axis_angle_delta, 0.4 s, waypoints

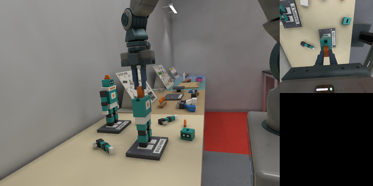R 500 -23 238, 0 1 -100, -99 -14 0, 17. Base. Camera 193 519 321, 49 -85 -17, -87 -48 -9

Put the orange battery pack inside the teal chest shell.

position: 0.0 0.1 -2.5; rotation: 0.76 -0.62 0.21 0.1; gripper: 0.0
base: 0.0 0.0 0.0
